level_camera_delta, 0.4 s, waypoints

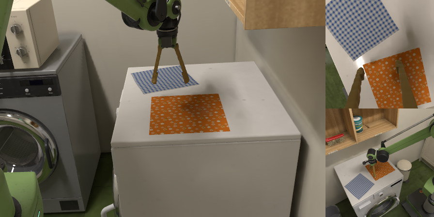R 0 497 1158, 2 100 3, 100 -1 -10, 96. Camera 1414, -2 46 89, 100 5 0

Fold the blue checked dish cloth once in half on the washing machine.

R469519620498469501500
